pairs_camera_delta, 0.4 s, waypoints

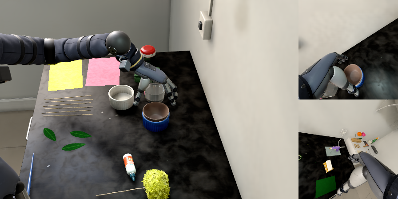R -206 170 520, 0 76 65, 78 41 -48, 96, tips 15 -12 123, 21 106 124, 4 106 125, -13 107 122, -28 104 102. L 18 7 1089, 1 86 52, -100 4 -4, 96, tips 15 13 123, 21 -106 124, 4 -107 125, -12 -107 121, -28 -102 103. Camera 1569, 0 -76 -65

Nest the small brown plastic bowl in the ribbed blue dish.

R: position x=+0 y=+0 z=+0 | L: position x=-33 y=-38 z=-37 rotation rx=+0.5 ry=-0.3 rz=+0.4 thumb thumb_x=+0 thumb_y=+1 thumb_z=+0 index index_x=+0 index_y=+0 index_z=+0 middle middle_x=+0 middle_y=+0 middle_z=+0 ring ring_x=+0 ring_y=+0 ring_z=+0 little little_x=-1 little_y=-2 little_z=-1
